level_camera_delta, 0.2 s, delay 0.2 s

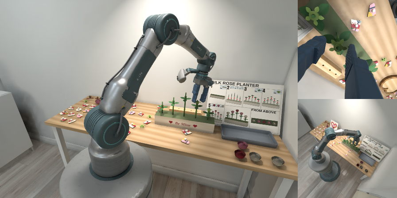R 267 404 858, -17 98 -5, -95 -18 -27, 44. Base. Camera 600, -1 41 91, 100 2 0

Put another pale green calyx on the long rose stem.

R468439481500517500500 B500500500
